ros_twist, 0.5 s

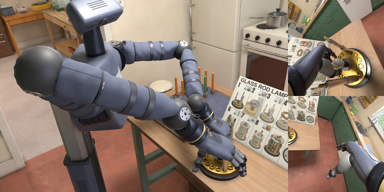R 414 -372 340, 0 0 -100, 100 0 0, 96, tips 15 -12 123, 21 106 124, 4 106 125, -13 107 122, -28 104 102. L 506 -22 112, 9 12 -99, -82 57 -1, 27, tips 15 -18 124, 15 -75 125, 6 -44 74, -10 -40 66, -21 -39 60. Base. Camera 287 -917 892, -8 87 -49, 99 3 -11

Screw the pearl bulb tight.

right_twist: {linear: {x: 0.000, y: 0.000, z: 0.000}, angular: {x: 0.00, y: 0.00, z: 0.00}}
right_gripper: {position: 0.096}
right_thumb: {thumb_x: 0.000, thumb_y: 0.000, thumb_z: 0.000}
right_index: {index_x: 0.000, index_y: 0.000, index_z: 0.000}
right_middle: {middle_x: 0.000, middle_y: 0.000, middle_z: 0.000}
right_ring: {ring_x: 0.000, ring_y: 0.000, ring_z: 0.000}
right_little: {little_x: 0.000, little_y: 0.000, little_z: 0.000}
left_twist: {linear: {x: 0.002, y: 0.001, z: -0.002}, angular: {x: -0.01, y: 0.01, z: 0.71}}
left_gripper: {position: 0.027}
left_thumb: {thumb_x: 0.000, thumb_y: 0.000, thumb_z: 0.000}
left_index: {index_x: 0.000, index_y: 0.000, index_z: 0.000}
left_middle: {middle_x: 0.000, middle_y: 0.000, middle_z: 0.000}
left_ring: {ring_x: 0.000, ring_y: 0.000, ring_z: 0.000}
left_little: {little_x: 0.000, little_y: 0.000, little_z: 0.000}
cmd_vel: {linear: {x: 0.000, y: 0.000}, angular: {z: 0.000}}
